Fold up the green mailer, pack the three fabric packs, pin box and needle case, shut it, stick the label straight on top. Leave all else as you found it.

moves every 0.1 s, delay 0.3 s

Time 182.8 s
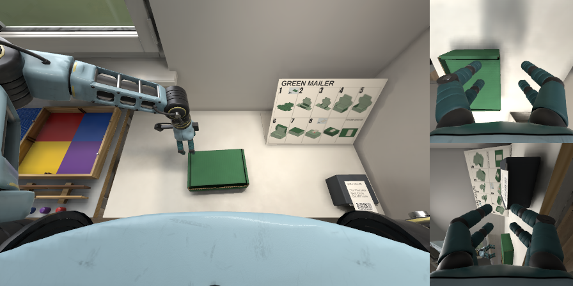C562 R632652246496511599499599489029t518478631i519523632m481523631r481477631e619580228 L475637322500600500497500600064t519540631i519460631m481461631r481540631e413542301 E500562

hold
hold
hold
hold
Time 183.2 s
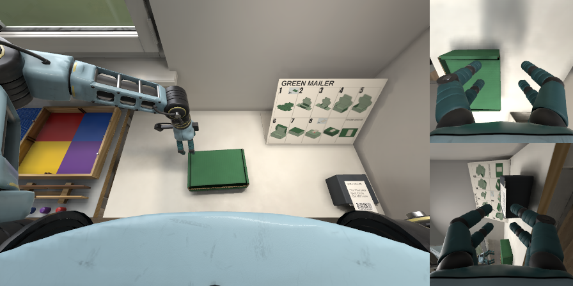C562 R635652245500511599500599489029t518478631i519523632m481523631r481477631e618581227 L475637322500600500497500600064t519540631i519460631m481461631r481540631e413542301 E500562

hold
R499500499
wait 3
R498505511504500500500 Lt500491500i500509500m500509500r500490500
R497511523507500500500 Lt500488500i500512500m500512500r500488500
R497512531508500500500 Lt500488500i500512500m500512500r500488500
R497510531507500500500 Lt500488500i500512500m500512500r500488500
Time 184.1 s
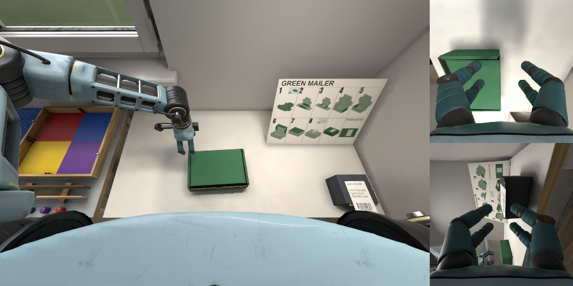C562 R635652245501510599500599490029t518478631i519523632m481523631r481477631e618582227 L475637322500600500497500600063t519540631i519460631m481461631r481540631e413542301 E500562

R497505526 Lt500488500i500513500m500513500r500488500
R497502522 Lt500487500i500513500m500513500r500488500
R498500513 L498499499t500488500i500513500m500513500r500488500
R499499506 Lt500494499i500506499m500507499r500493500
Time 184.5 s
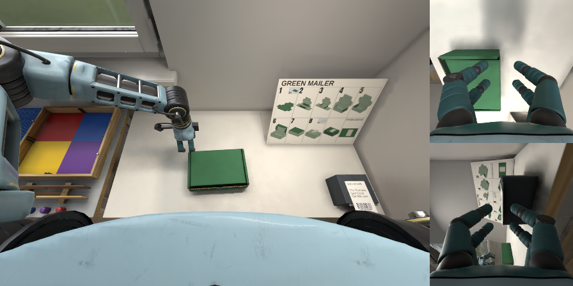C562 R634656255500501600500600499029t518478631i519523632m481523631r481477631e615587229 L475637322500600500497500600034t519524631i519474631m481475632r481525631e413542301 E500562

Lt500496499i500506499m500505499r500495500
Lm500503499r500498499
Lt500493498i500510496m500510496r500491496
Lt500498500i500504499m500504499r500496499
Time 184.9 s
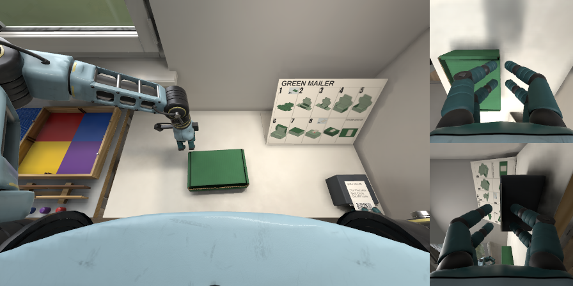C563 R634656260501501600500600499029t518478631i519523632m481523631r481477631e616586230 L475637322500600500497500600009t519512631i519487631m481488631r481513631e413541301 E500562

Rt500506500i500494500m500494500r500504501 Lt500501501i500500501m500499501r500499501
Li500497502r500502502
Rt500506500i500494500r500505500
Rt500506500i500494500m500494500r500506500
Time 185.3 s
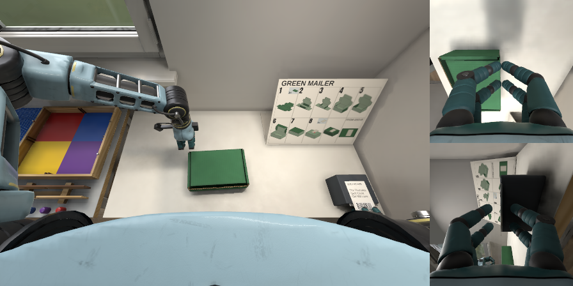C562 R634656260500501600500600499029t518478631i519523632m481523631r481477631e616586230 L475637322500600500497500600000t519508630i519493629m481493629r481508629e413541301 E500562

Rt500506500i500494500m500494500r500506500
Rt500506500i500494500m500494500r500506500
Rt500506500i500494500m500494500r500506500
Rt500506500i500494500m500494500r500506500
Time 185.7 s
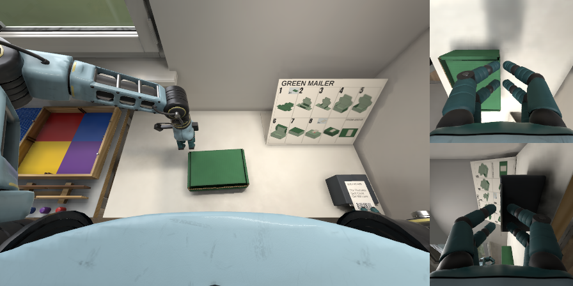C562 R634656260500501600500600499013t518486631i519515632m481516631r481483631e616586230 L475637322500600500497500600004t519510631i519490631m481490631r481510631e413541301 E500562

Rt500505500i500494500m500494500r500506500
Rt500501500i500495500m500495500r500506500
Rt500504499i500497499m500497499r500503499
Rt500507496i500493496m500494496r500507496
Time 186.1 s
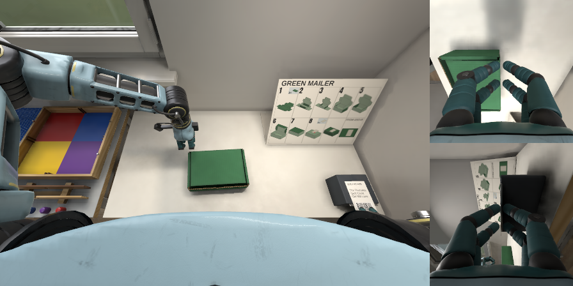C562 R634656260500501600500600499000t518492632i519509632m481509631r481490631e616586230 L475637322500600500497500600004t519510631i519490631m481490631r481510631e413541301 E500562

Rt500510495i500489494m500489494r500511494
Rt500511495i500488494m500488494r500512494
hold
Ri500489494
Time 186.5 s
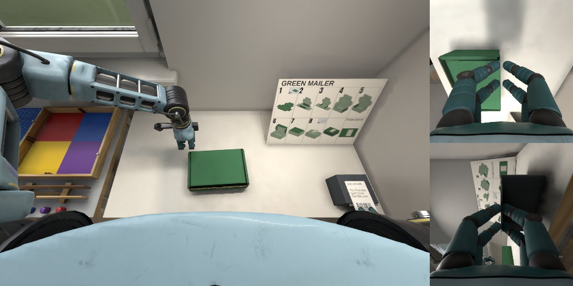C562 R634656260500501600500600499000t518493632i519506631m481506631r481493631e616586230 L475637322500600500497500600004t519510631i519490631m481490631r481510631e413541301 E500562

R500499499t500509495
R500494497496500500500
R501487494492500500500
R502479489487500500500
R502472485485500500500
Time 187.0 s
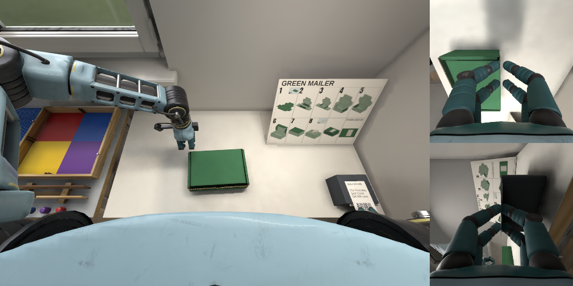C562 R634656260501501600500600499000t518494631i519506631m481505630r481493631e617585230 L475637322500600500497500600004t519510631i519490631m481490631r481510631e413541301 E500562

R498468483483499500500
R492467485484499500500 L499500499
R480474492487499500500
R467483502491499500500
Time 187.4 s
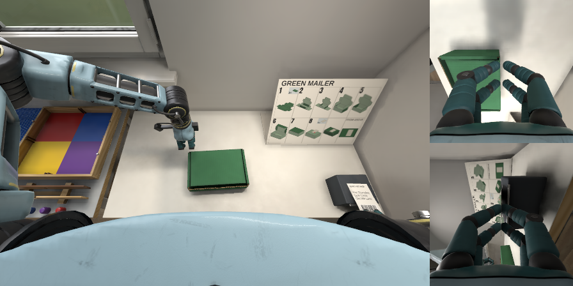C562 R635650257501516599500599484000t518495631i519506631m481505630r481493631e624569232 L475637322500600500497500600004t519510631i519490631m481490631r481510631e413541301 E500562

R450491512494498500500
R436496519496498500500
R427498523497498500500
R424498527497498500500
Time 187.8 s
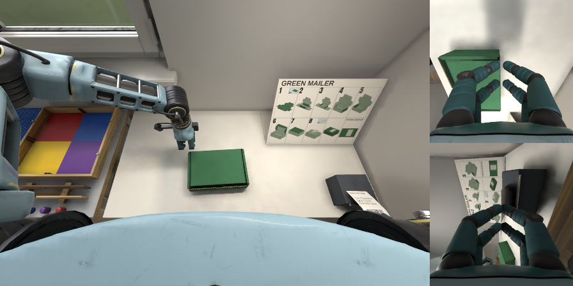C562 R628642255502531595500595469000t518495630i519506631m481505630r481493631e627555234 L475637322500600500497500600004t519510631i519490631m481490631r481510631e413542301 E500562

R424498529497497500500
R425497530497497500500
R425498529497497500500
R425498528497498500500t500508497i500487494
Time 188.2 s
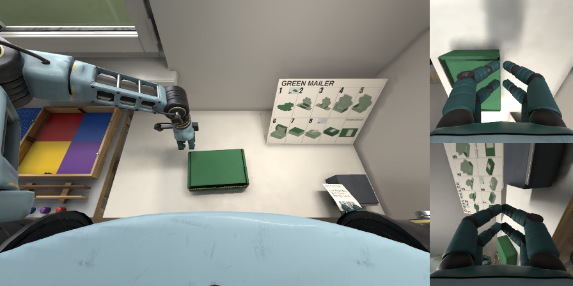C562 R604642263501536593500593464000t518495630i519506631m481505630r481493631e627554234 L475637322500600500497500600004t519510631i519490631m481490631r481510631e413541301 E500562

R425498526497498500500
R424497524497498500500
R424494523497498501500
R424490524497498501500
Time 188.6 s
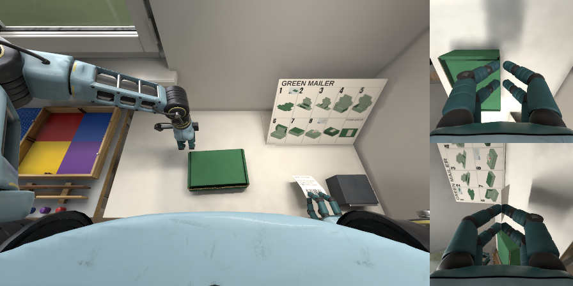C563 R579642274500539592501592461000t518495631i519506631m481505630r481493631e626564235 L475637322500600500497500600004t519510631i519490631m481490631r481510631e413541301 E500562

R426487524496498500500
R428485524496498500500
R428484524497498500500e459557517
R428484524497498500500
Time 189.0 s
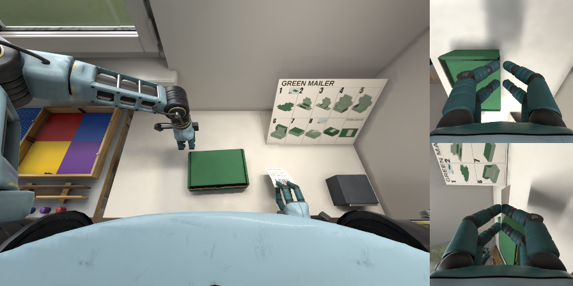C563 R553640282498543590501590457000t518495631i519506631m481505630r481493631e619582237 L475637322500600500497500600004t519510631i519490631m481490631r481510631e413541301 E500562

R428483524497498500500
R430483524497499500500
R440486520497499501500
R452490516
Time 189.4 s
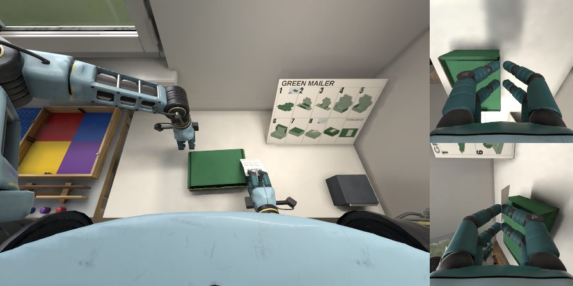C563 R529635291497546589503589454000t518495631i519506631m481505630r481493631e603602243 L475637322500600500497500600004t519510631i519490631m481490631r481510631e414541301 E500562

R471494509498499501500
hold
R497499500
hold
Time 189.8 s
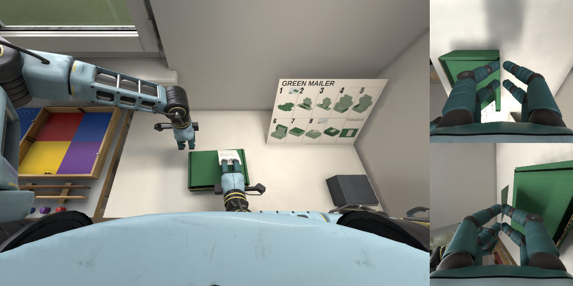C563 R509631298497549587503587451000t518495631i519506631m481505630r481493631e586612248 L475637322500600500497500600004t519510631i519490631m481490631r481510631e414541300 E500562

hold
hold
hold
Rt500507497m500489494r500512494
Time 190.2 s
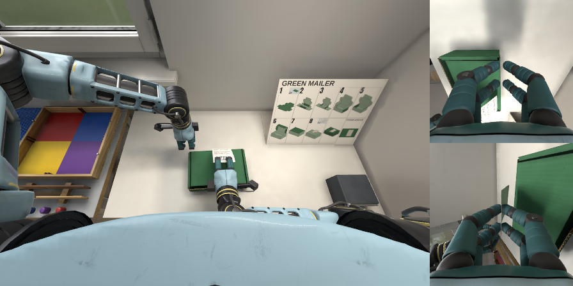C563 R507630299496550587502587450000t518495631i519506631m481505630r481493631e585612248 L475637322500600500497500600004t519510631i519490631m481490631r481510631e414541301 E500562

R501500499
hold
hold
hold
R499512497 L516502496
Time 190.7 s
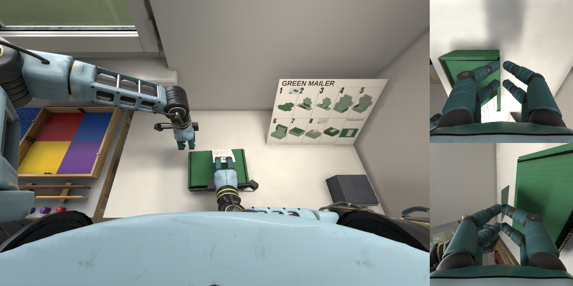C563 R507630299496550587502587450000t518495631i519506631m481505630r481494630e585612248 L475637322500600500497500600004t519510631i519490631m481490631r481510631e414541301 E500562

R498524496 L533505493
R499530494 L546505490500499500500
R501529492 L551504489
R502525490 L553504487
R501522489 L552506487
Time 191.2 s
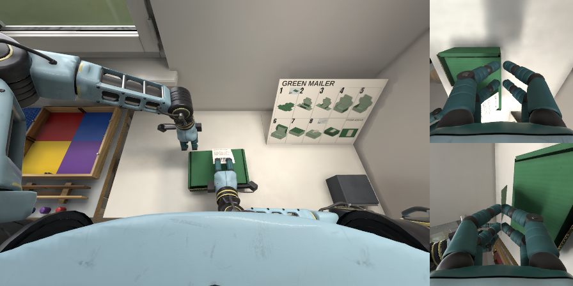C563 R507635299496550587502587450000t518495631i519506631m481505630r481494630e585612247 L482638321500600500497500600004t519510631i519490631m481490631r481510631e421543303 E500562

R501521489 L545510488
R501520490 L535515490
R501515493 L521521492
L509526494
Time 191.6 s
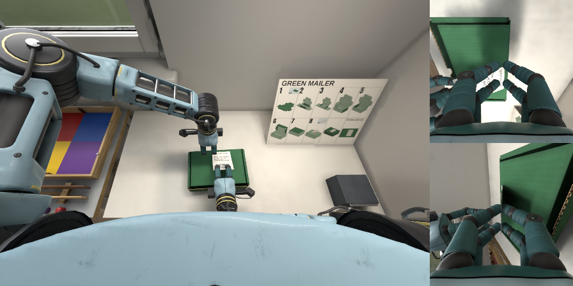C563 R507644296496550587502587450000t518495631i519506631m481505630r481494630e585613245 L499640317500600499496501600004t519510631i519490631m481490631r481510631e436547306 E500562

L502524496e511513500
Re499500504 L500520498
L499516499
L500512499
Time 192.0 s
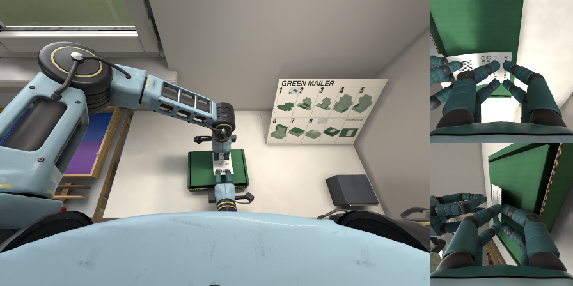C563 R507649294496550587502587450000t518495631i519506631m481505630r481494630e585613244 L506648314500600499496501600004t519510631i519490631m481490631r481510631e442553307 E500562

L499509498
hold
hold
Rt500505498i500490495m500491496r500509496
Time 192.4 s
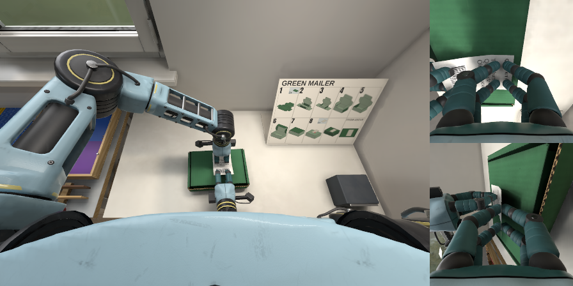C562 R507649294496550587502587450000t518494631i519506631m481506630r481494630e585613245 L507653314500600500496500600003t519509630i519490631m481490631r481510631e444554307 E500562

Rt500502500i500497499m500497499r500503499
Rt500499500i500501500m500501500r500499500 Lt499502501
Rt500497500i500503500m500503500r500497500 Lr500501501
Rt500495500i500505500m500505500r500495500
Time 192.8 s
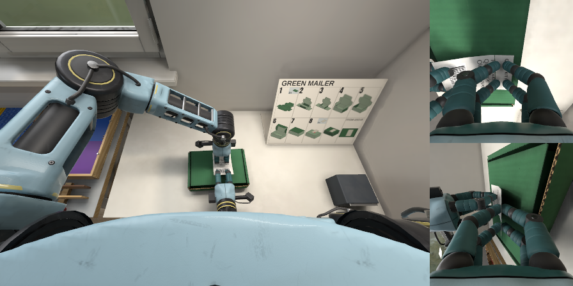C562 R507649294496550587502587450000t518494631i519506631m481506630r481494630e585613245 L507653314500600500496500600003t519509630i519490631m481490631r481510630e444554307 E500562

Rt500491499i500508499m500509500r500492500
Rt500493500i500506500m500510500r500494500 Lt499503502i500499501
Rt500496500m500509500 Lr500501502
Rm500507500
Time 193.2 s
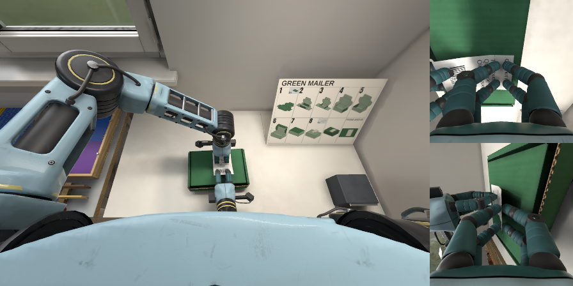C562 R507649294496550587502587450004t518490631i519510631m481509631r481490631e585613245 L507653315500600501496499600003t519509630i519490631m481490631r481510631e444554307 E500562

hold
Rm500502500
Lt499504502
Rm500499501 Li500498500
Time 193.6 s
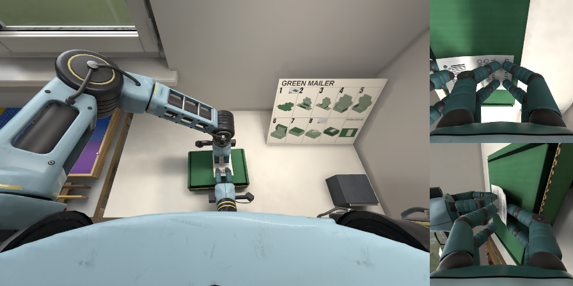C562 R507649294496550587502587450015t518485631i519515631m481519631r481485631e585613245 L507652315500600501496499600003t519509631i519490631m481490631r481510631e444554307 E500562

hold
Ri500499500m500498501 Lt500505502
Rm500498500 Li500499500
Rm500498500 Li500501500r500502501
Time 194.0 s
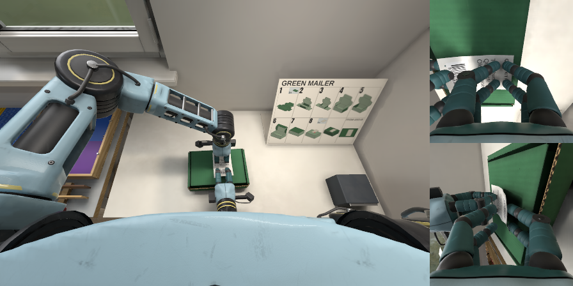C562 R507649294496550587502587450015t518485631i519516631m481519631r481485631e585613245 L507652315500600501496499600003t519509631i519490631m481490631r481509631e444554307 E500562

R499500501
Rm500498500 Lt499506502
hold
hold
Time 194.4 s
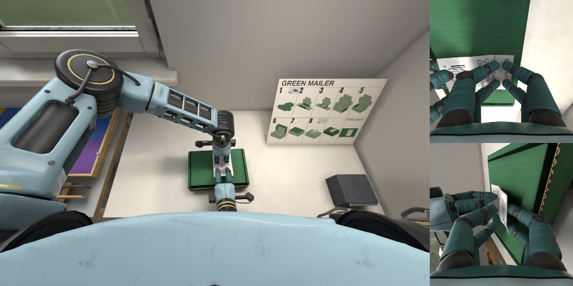C562 R507649294496550587502587450014t518485631i519515631m481517631r481485631e585613245 L507652315500600501496499600004t519509631i519489631m481490631r481510631e444554307 E500562

hold
R500500494
R501500487
R501500481m500500499
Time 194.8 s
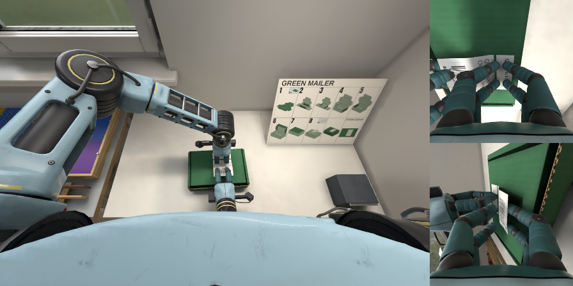C562 R507649294496550587502587450014t518485631i519515631m481515631r481485631e585613246 L507652315500600501496499600004t519510631i519490631m481490631r481510631e444554307 E500562

R500499474 Lr500502502
R500498467 Lt500507503r500503502
R502498468
R502499478m500500501 Lr500503502
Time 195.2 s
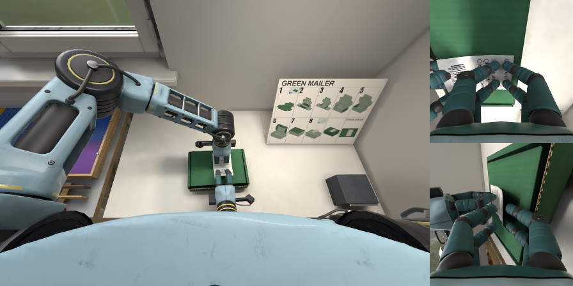C563 R508649290496550587502587450014t518485631i519515631m481516631r481485631e585613243 L507652314500600500496500600003t518509631i519490631m481490631r481509631e444554307 E500562

hold
R500500497
hold
hold
